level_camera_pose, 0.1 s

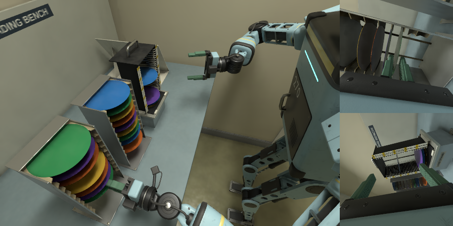R 77 434 695, -100 0 -6, 0 100 0, 110. L -221 547 205, -95 0 32, 0 100 0, 16. Base. Camera 694, -3 73 68, 100 4 0
R519609424400500494500600500110 L445637301405500532500600500016 B500500500

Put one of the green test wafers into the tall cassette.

L445637301405500532500600500000
